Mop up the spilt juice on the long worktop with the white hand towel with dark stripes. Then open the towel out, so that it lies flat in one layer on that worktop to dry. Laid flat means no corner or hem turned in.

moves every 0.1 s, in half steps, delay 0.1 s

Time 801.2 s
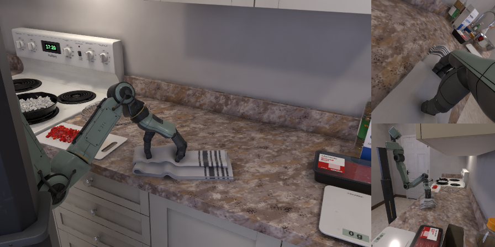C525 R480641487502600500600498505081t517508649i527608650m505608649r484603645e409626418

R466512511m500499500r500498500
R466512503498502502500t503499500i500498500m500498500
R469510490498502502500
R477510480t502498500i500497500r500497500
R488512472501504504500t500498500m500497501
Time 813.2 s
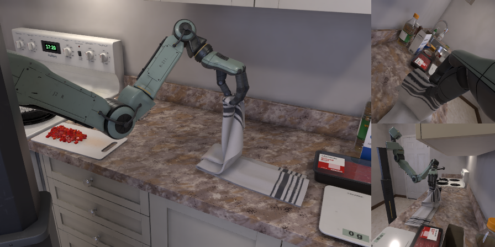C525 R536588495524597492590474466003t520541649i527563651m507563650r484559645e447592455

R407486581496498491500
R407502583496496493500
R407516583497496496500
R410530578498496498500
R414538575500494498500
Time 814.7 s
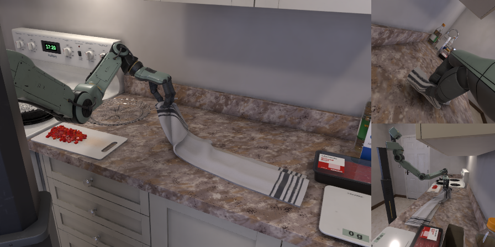C525 R479620547528596492593471476003t520541649i527563651m507563650r484559645e414591473

R464558532503498505500
R464558532501496506500
R467550527
R474538522503498504500
R484522513
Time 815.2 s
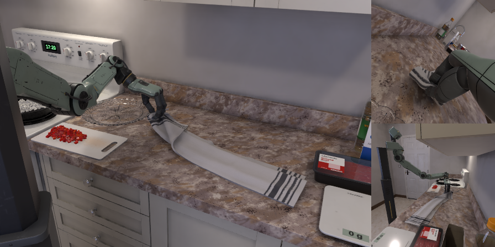C525 R470634555524597494594475477003t520541649i527563651m507563650r484559645e410587477

hold
hold
hold
R500500502
R498502502t503536485i499476490m499490495r500501500
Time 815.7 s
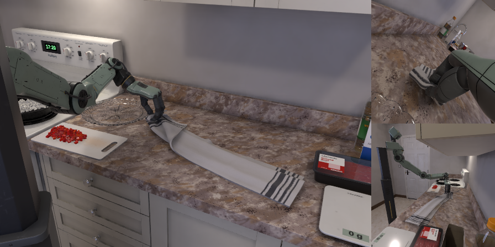C525 R470636556524597494594476477003t520541649i527563651m507563650r484559645e410586478

R496502503t501521492i500490495m499499497r500508501
R493500504t500509498i501502499m499502499r500508500
R489500504500498502500t499500500i500507499m500508500r500512500
R485498505501496504500t499503500i500502498m500503500r500504500
R477496507501494506500t499500500i499503498m500505500r500505500
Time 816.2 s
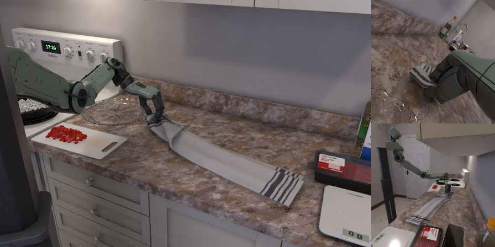C525 R467636557522597495595477478009t520541649i527570650m505569650r484570645e409586478

R473492508501494506500t499501500
R473490506502492508500t499497500i500505499m500507500r500505500
R476480501501492506500t499498499i500502499m500503500r500503500
R482466492501494504500t499494499i500505499m500504500r500505500
R490452484t500497500i500501501m500501500r500502500
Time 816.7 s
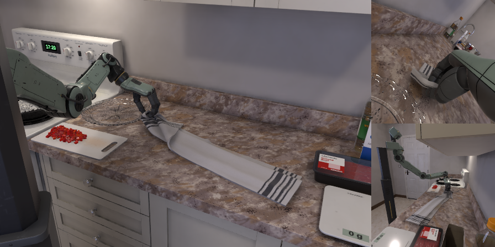C525 R460631558517598498597482484017t519539648i527575649m505575650r484574645e407590475

R495444478500498500500t501494500i500504501m500504500r500505500
R497444478498496500500r500504500
R498458482t501493500i500506500m500506500r500507500
R499474488t500492500i500508500m500508500r500508500
R501490496t500490500i500510500m500510500r500510500
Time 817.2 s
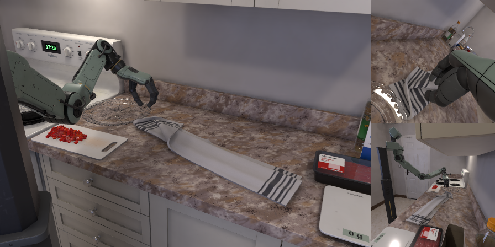C525 R459618553517599498598483487033t520530649i527582650m505582650r484583646e407593473

R502498500500500500500t500489500i500511500m500511500r500511500
Rt500489500i500510500m500510500r500510500
Rr500507500
hold
hold
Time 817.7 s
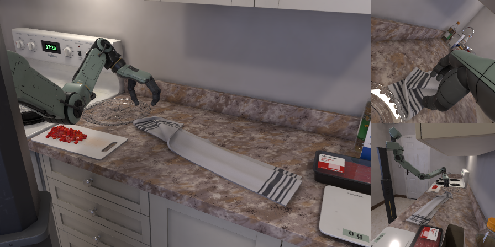C525 R460618553517599498598483487059t519517649i527595650m505595650r484596646e407593473

R514504487
R531506473500502502500t500499500i500501500m500501500r500501500
R552510456t500498500i500503500m500502500r500502500
R568512445501504504500t500499500i500501500m500501500r500501500
R579514436501506504500t500497500i500503500m500503500r500503500
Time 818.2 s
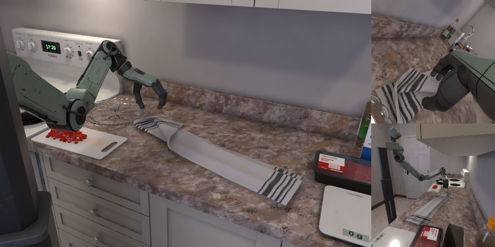C525 R470620544515599498598485485062t519515649i527597650m505597650r484597646e412598467

R582514432501504504500t500499500i500501500m500501500r500501500
R581516430501504504500t500496500i500504500m500504500r500504500
R583516429501506504500t500499500i500501500m500501500r500501500
R584516431501506504500t500496500i500504500m500504500r500504500
R584516431499504504500t500499500i500501500m500501500r500501500
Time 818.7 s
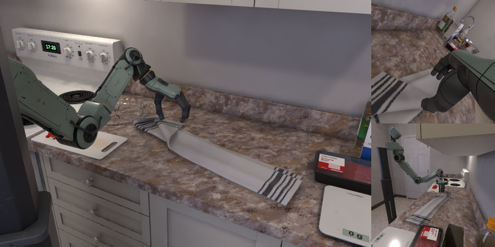C525 R493625524510599499597490480068t519513649i527600650m505600650r484601646e423605455

R582514432500504502500t500496500i500504500m500504500r500504500
R581516430500504502500t500499500i500501500m500501500r500501500
R583514429501504504500t500496500i500504500m500504500r500504500
R584514431501506504500t500499500i500501500m500501500r500501500
R582516432501506504500t500496500i500504500m500504500r500504500
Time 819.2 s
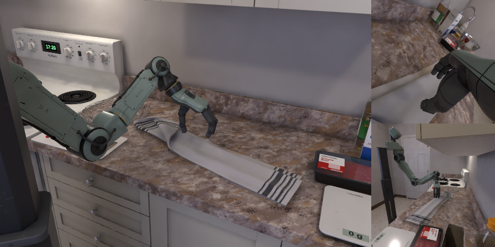C525 R516629504506600499597494476076t519509649i527604650m505604650r484605646e433608446

R582516432500504502500t500499500i500501500m500501500r500501500
R584514431500504502500t500496500i500504500m500504500r500504500
R581514430501506504500t500499500i500501500m500501500r500501500
R581514430501506504500t500496500i500504500m500504500r500504500
R580514434500504502500t500499500i500501500m500501500r500501500
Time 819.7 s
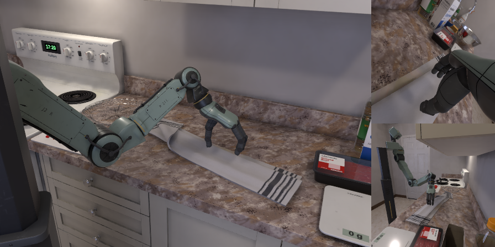C525 R538633485501600499596499472082t519506649i527607650m505607650r484608646e445606438

R568516443500504502500t500496500i500503500m500504500r500503500
R554518454
R537524472502502500500
R521532485
R511534494
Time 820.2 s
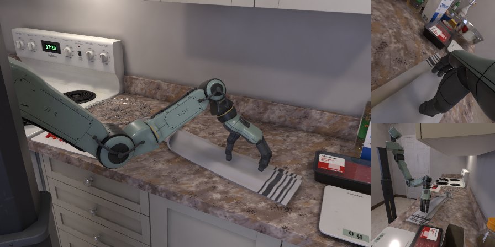C525 R551640473499600500595501470089t519502649i527610650m505611650r484611646e452603433

R510530498
R519518504500498498500
R531508512500496500500i500501500m501501500
R536508527500494500500r500501500
R537510541500490500500
